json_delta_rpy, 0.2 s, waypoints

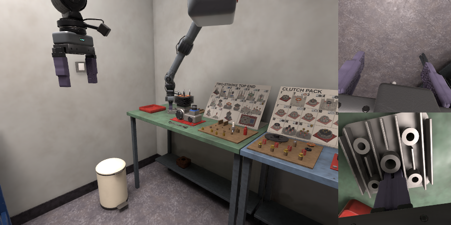R 367 -578 25, 0 0 -100, -33 94 0, 3. L 325 458 361, 0 0 -100, 0 -100 0, 94. Base. Camera -71 882 403, 29 -92 -25, -96 -29 -1

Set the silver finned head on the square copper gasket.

{"right": {"position": {"x": 0.4, "y": -2.0, "z": 0.8}, "rotation": {"roll": -0.1, "pitch": 0.1, "yaw": 0.0}, "grip": 0.00}, "left": {"position": {"x": 0.2, "y": -0.4, "z": -0.2}}}
